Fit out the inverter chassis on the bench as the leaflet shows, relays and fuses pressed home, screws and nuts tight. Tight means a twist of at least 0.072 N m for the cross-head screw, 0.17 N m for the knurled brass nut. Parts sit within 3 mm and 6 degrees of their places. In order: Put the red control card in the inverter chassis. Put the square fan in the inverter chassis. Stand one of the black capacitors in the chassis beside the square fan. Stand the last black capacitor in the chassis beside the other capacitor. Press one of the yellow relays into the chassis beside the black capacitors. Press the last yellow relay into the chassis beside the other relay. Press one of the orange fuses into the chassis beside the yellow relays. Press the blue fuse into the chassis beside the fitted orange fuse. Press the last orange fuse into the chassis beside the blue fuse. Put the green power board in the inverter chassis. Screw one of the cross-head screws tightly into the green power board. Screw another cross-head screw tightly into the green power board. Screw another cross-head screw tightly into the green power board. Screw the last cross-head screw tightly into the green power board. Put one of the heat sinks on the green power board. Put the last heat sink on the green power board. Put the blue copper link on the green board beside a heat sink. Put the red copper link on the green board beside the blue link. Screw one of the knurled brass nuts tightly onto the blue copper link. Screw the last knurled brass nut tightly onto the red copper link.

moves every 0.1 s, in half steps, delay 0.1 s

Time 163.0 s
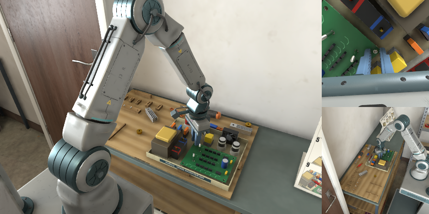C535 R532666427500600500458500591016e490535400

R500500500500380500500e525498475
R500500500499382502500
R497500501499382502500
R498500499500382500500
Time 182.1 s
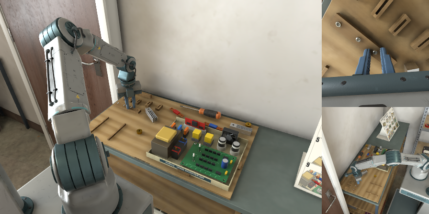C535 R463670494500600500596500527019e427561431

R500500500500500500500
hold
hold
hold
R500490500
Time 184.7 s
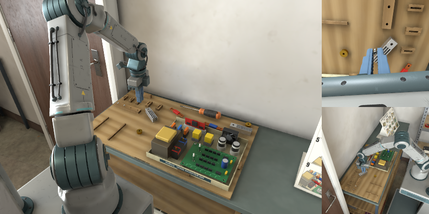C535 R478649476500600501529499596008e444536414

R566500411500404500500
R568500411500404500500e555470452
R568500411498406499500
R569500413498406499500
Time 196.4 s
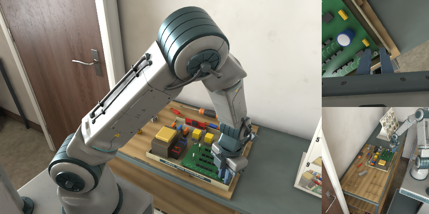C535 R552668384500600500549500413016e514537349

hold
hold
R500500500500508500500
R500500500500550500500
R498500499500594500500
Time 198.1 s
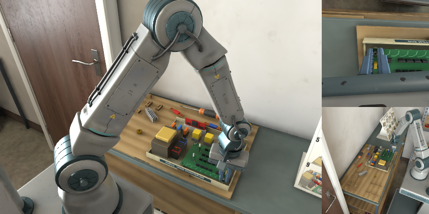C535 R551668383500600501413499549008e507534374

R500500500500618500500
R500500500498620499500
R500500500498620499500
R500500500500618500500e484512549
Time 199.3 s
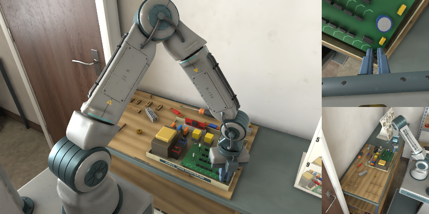C535 R552668384500600500600500495008e498542402

R499498497498620499500
R499498497498618499500
R498498499497618501500
R498498499499612502500
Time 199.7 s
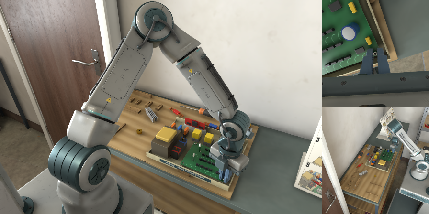C535 R552668384500600500559500419008e495548412

R498498499500570500500e490524529
R498498499500526500500
hold
hold
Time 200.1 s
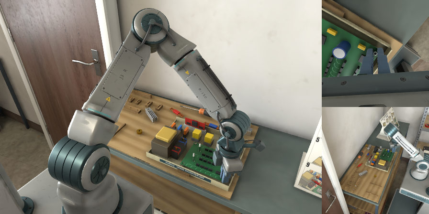C535 R552668383500600500508500400008e493553418

R498498499500498500514
R498498499500500500508
hold
R498496499497468501500
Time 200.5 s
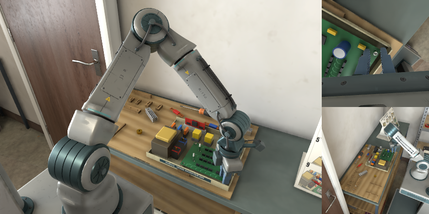C535 R552668383500600500509500400015e493553417

R500490500498420499500
R500490500500390500500
R501494498502382501500
R502498501500380500500
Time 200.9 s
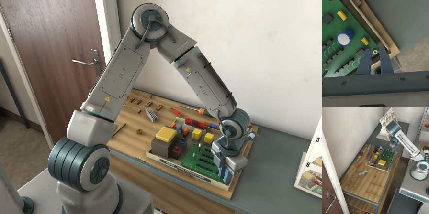C535 R552667384500600500555499416016e493548413

R500500500500380500500
R498500499500380500500
R501500498500380500500
R500500500500382500500
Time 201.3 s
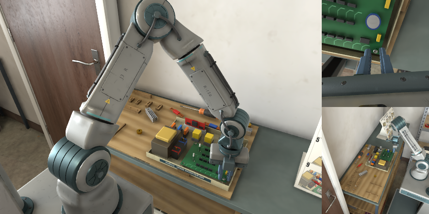C535 R552667384500600500600500491016e497541403

R499500502500382500500
R499500502500380500500
R500500500500380500500
R500498500499382502500
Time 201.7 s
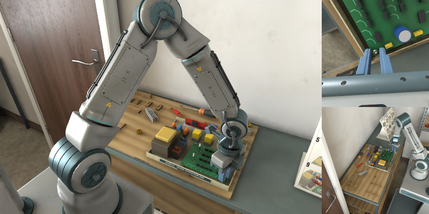C535 R551667384501600500570499572016e500537393

R498498499499382502500
R500500500502380501500
R501500498502380501500
R501500498500382500500
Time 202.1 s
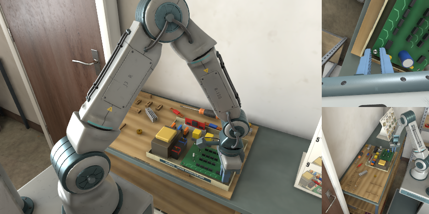C535 R551667384500600500488500599016e503534383

R499498502500382500500e510494469
R499498502500382500500
R500500500500380500500
R501502498500380500500
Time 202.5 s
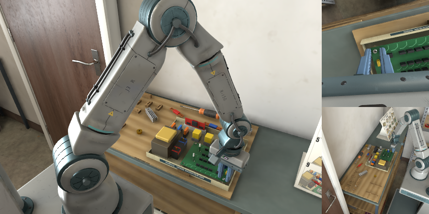C535 R551666384500600500415500553016e505533375

R500500500500382500500
R500500500502382501500
R500500500502382501500
R500500500500382500500
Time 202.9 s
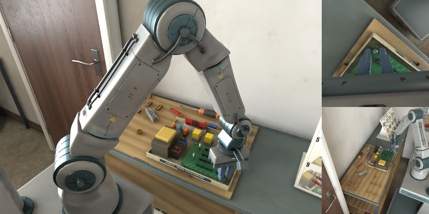C535 R551666383499600500406499467016e508533366

R499500502500380500500
R497502501500380500500
R501502498500382500500
R501506498502382501500e515512464
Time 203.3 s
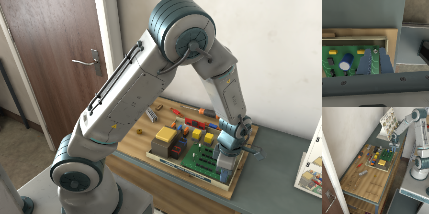C535 R552667383500600499467499406016e511534358

R500510500502382501500
R500508500501412498500e516514463
R500502500501460498500
R500500500
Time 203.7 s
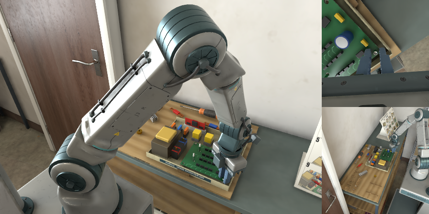C535 R552668384500600499545499411016e514537350

hold
R500500500500500500484
hold
R500500500
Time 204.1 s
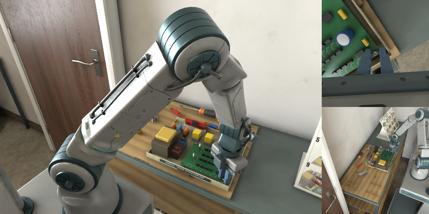C535 R552668384500600500549500413011e514537349

hold
R500500500500502500500
R500500500499532502500
R500502500499580502500
R500502500500610500500
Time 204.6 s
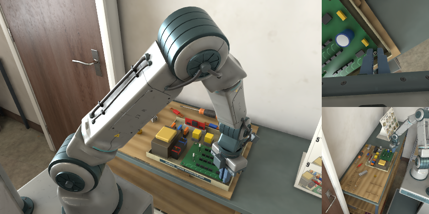C535 R552668384500600500541500409008e514537350

R500502500500618500500
R500502500500618500500
R500502500498620499500
R500502500497620501500
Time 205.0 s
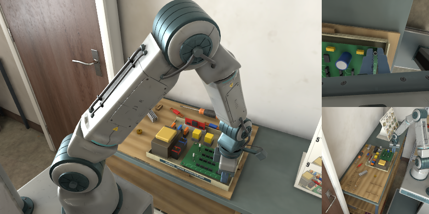C535 R552668383499600500459500409008e512535358

R500502500499620502500
R499502502500618500500
R499502502498618499500
R499500502500620500500
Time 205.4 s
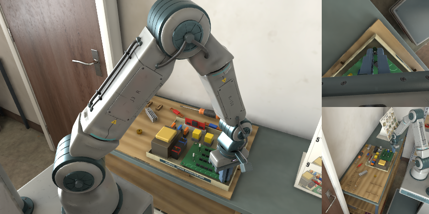C535 R551668383499600500403499476008e509534366

R500500500500620500500
R500500500500618500500e485502547
R500500500500618500500
R500500500500620500500
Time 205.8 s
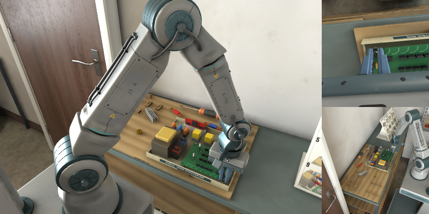C535 R551668384500600500427499569008e505534378

R500500500500620500500
R500500500499618502500
R500500500499618502500
R500502500500618500500
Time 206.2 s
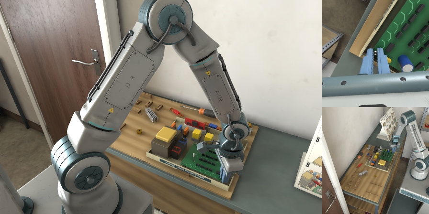C535 R551668384500600501497499600008e503535385

R500502500498620499500
R500502500498620499500
R500502500500618500500
R500500500500618500500
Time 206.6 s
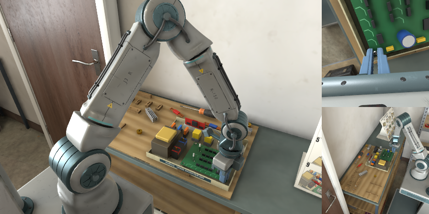C535 R551668384500600500576500565008e500538394

R500500500500620500500
R500500500498620499500
R500500500498618499500
R500500500500618500500
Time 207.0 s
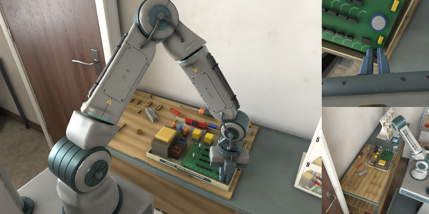C535 R552668384500600500598500481008e497543404

R500500500500620500500e484534549
R500502500500620500500
R500502500499618502500
R500502500499588502500
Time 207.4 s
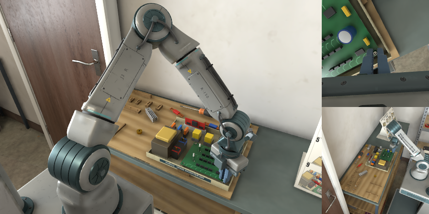C535 R552668384500600500547500412008e494549413

R500502500498540499500
hold
R500502500500500500500
hold
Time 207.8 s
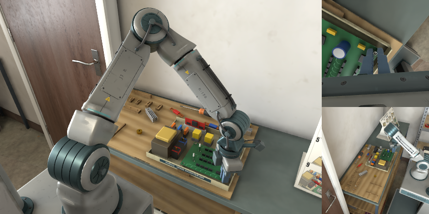C535 R552668383500600500509500400008e493552417

R500502500500500500514
R500502500500500500508
hold
hold
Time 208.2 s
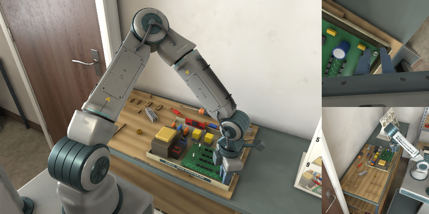C535 R552668383500600500509500400015e493553417

R498496499500480500500
R498490499500436500500
R500486500500398500500
R500492500500382500500
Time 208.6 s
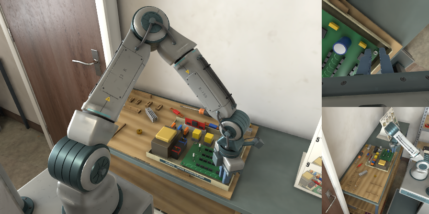C535 R552668384500600500529500404016e493550415

R501498498500380500500
R500500500500380500500e512474461
R500500500500380500500
R498500499500380500500
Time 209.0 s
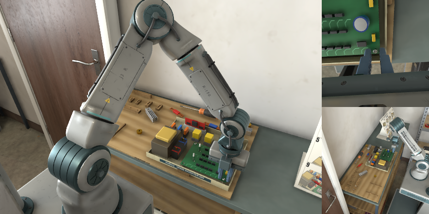C535 R552667384501600500596499473016e496542404

R500498500502382501500
R500498500502382501500
R500500500500380500500
R500500500500380500500
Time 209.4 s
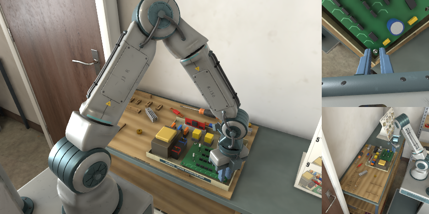C535 R551667384500600501587500548016e499538396

R500500500500382500500
R502500501500382500500
R499500502500380500500
R500498500500380500500
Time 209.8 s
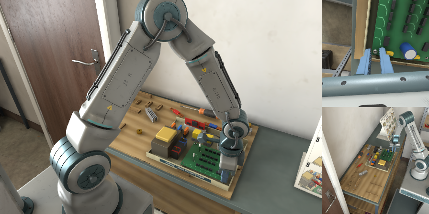C535 R551667384500600500517500599016e502535386

R498500499500382500500
R500500500500382500500
R500500500500382500500
R500500500500382500500
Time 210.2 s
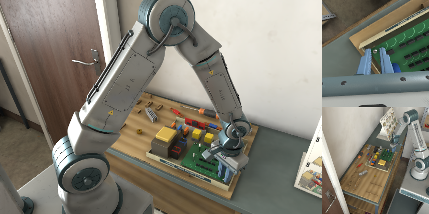C535 R551667384500600500434500575016e504533377

R500500500500380500500
R500500500500380500500
R500500500500382500500e511500467
R500500500500382500500
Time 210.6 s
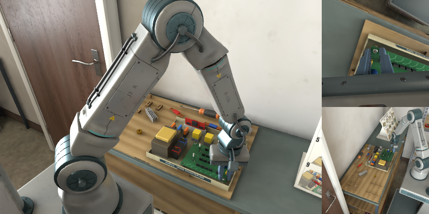C535 R551667383500600500400500495016e507533369

R500500500500380500500
R500500500500380500500
R500500500502382501500
R500502500502382501500
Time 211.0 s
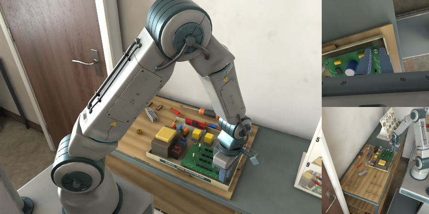C535 R552667383500600499442500419016e510534361

R500506500500382500500
R500510500500382500500
R500510500500400500500
R501506498500446500500
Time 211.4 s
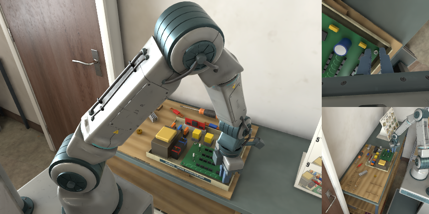C535 R552668384500600499526499403016e514536352

R500500500500484500500
hold
R500500500
R500500500500500500484
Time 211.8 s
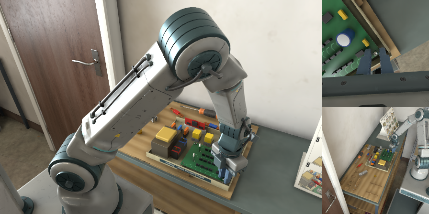C535 R552668384500600499549499413016e515537349

hold
R500500500
hold
R500500500500520500500
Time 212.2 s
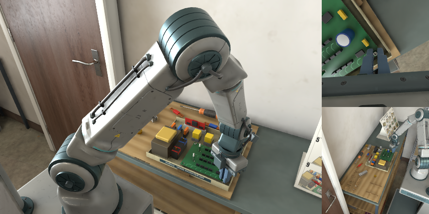C535 R552668384500600499549499413007e515537349

R500500500500566500500
R500500500500602500500
R499500502500616500500
R499500502500618500500
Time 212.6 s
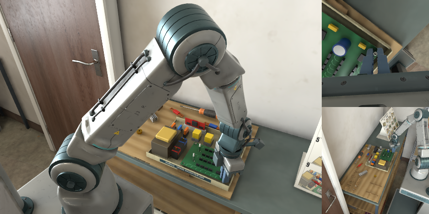C535 R552668383500600500508500400007e513536353

R497500501500620500500
R497500501500620500500
R499500502499618502500
R499500502499618502500
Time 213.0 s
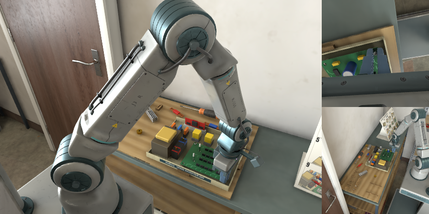C535 R552668383500600500427500431007e511534362

R499500502500620500500
R499500502500620500500
R501500503500618500500
R501500503499618502500
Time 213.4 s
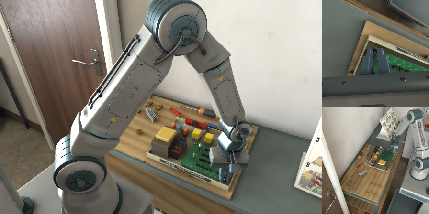C535 R551668383500600500401500514007e508534370

R501500503499620502500
R501500503500620500500
R502500501498618499500
R502500501500618500500e484508549
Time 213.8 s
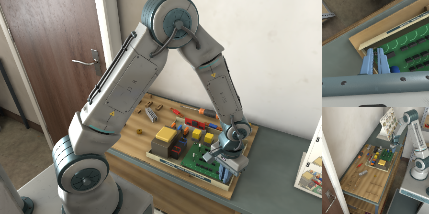C535 R551668384499600500449499586007e505535379

R502500501500620500500
R502500501498620499500
R500500500498618499500
R500500500498618499500
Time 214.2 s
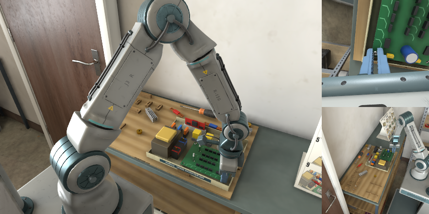C535 R551668384499600500535500594007e502537389

R500500500500620500500
R500500500500620500500
R500500500498618499500
R498500499498618499500
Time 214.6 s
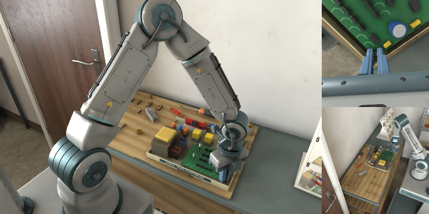C535 R551668384500600501595500532007e499540398

R498500499500620500500
R498500499500620500500
R498500499499620502500
R498500499499620502500
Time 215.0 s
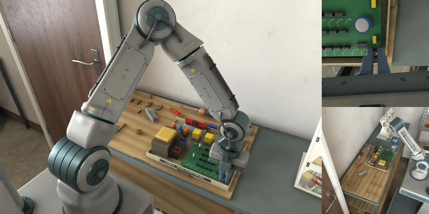C535 R552668384500600500585500447008e496545408

R498500499500620500500
R500500500498602499500
R500500500498556499500
hold
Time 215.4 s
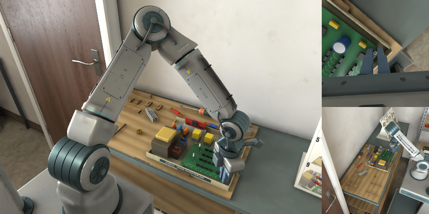C535 R552668383500600500516500401007e494551416

hold
R500500500500500500514
R500500500500500500509
hold
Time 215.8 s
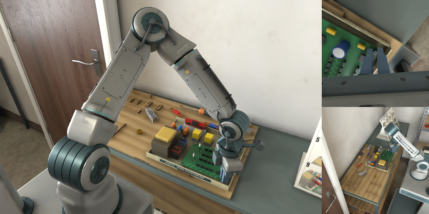C535 R552668383500600499509499400009e493552417

hold
hold
hold
R499476502500494500500
R496450507500486500503e468474495
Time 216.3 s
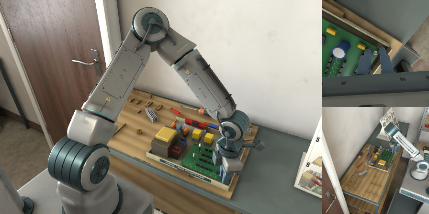C535 R552668383500600499509499400016e493552417

R480430525500474500500
R463426545500464500500
R444444564500458500500
R433468579499458502500
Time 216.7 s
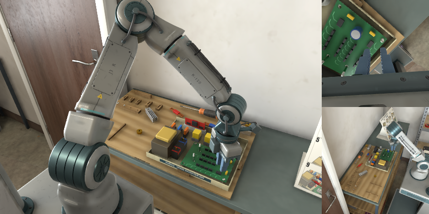C535 R548655389500600500527500404019e481543415

R429484586499462502500
R428494587500464500500
R426498586502466501500
R426498584502466501500
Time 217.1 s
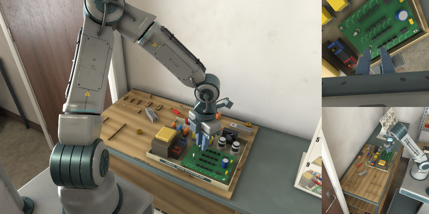C535 R533650407501600499554499416019e464537413

R427500585500466500500
R426502586500466500500
R428504587499468502500
R427502585499468502500
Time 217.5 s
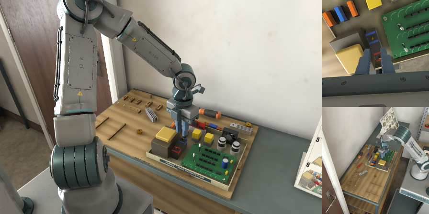C535 R517650425501600500573499432019e450535413

R426502584502466501500e449508504
R425500585502466501500e451510503
R425500588500466500500
R426500586500466500500
